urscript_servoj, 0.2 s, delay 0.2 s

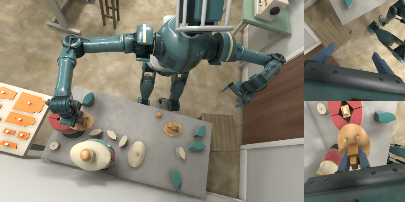R joints 107 82 -98 87 -87 98 -74, 410 -522 1025, 0 1 -100, -98 17 0, 24. L joints 68 84 -47 138 104 -105 2, 280 310 1043, 0 0 -100, -80 -59 0, 106. Torso joints 397. Base. Camera 604 -281 1835, -34 15 -93, 2 99 15
servoj([1.8630, 1.4259, -1.7137, 1.5227, -1.5250, 1.7168, -1.2992]) # right
rq_move(200) # right
servoj([1.1785, 1.4597, -0.8188, 2.4072, 1.8161, -1.8413, 0.0302]) # left
rq_move(9) # left
set_torso([0.397])
set_base([0.000, 0.000, 0.0000])

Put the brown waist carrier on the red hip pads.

servoj([1.8642, 1.4311, -1.6655, 1.2390, -1.5904, 1.7651, -1.6182]) # right
rq_move(231) # right
servoj([1.1781, 1.4596, -0.8193, 2.4065, 1.8153, -1.8414, 0.0293]) # left
set_base([0.000, 0.000, -0.0002])
